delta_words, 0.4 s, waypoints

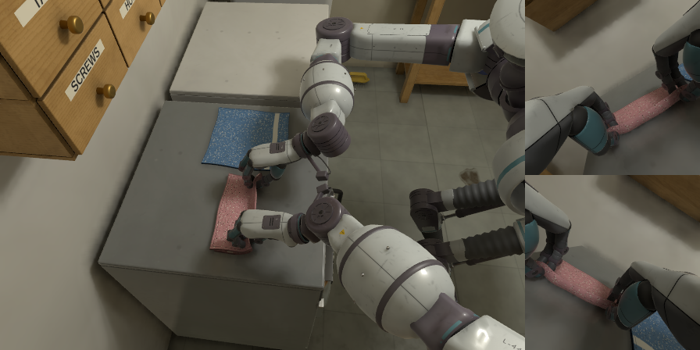R -59 814 564, -34 94 -2, -94 -34 10, 2, tips 23 48 151, 30 72 154, 6 70 154. L -75 814 393, -34 94 8, 93 35 -9, 2, tips 23 -49 151, 30 -72 154, 6 -71 153. Camera 845, -4 81 58, 100 5 0

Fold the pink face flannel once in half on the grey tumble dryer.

R right 7 near 1 tipaway 0 open 23t498486502i500510501m500511501 L right 6 down 1 near 1 tipaway 0 open 23t498514502i500491501m500490501
